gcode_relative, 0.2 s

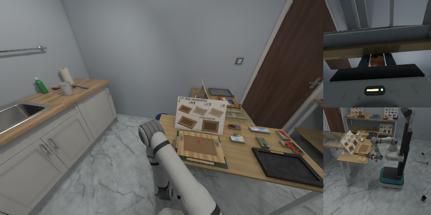R 469 177 815, 100 -4 -5, 4 100 0, 41. Base. Camera 11 166 1531, 82 15 -55, 18 -98 0

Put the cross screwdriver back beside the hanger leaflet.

G91 G1 X-0.9 Y-0.1 Z0.2 A-0.3 B1.6 C0.0 S41.4
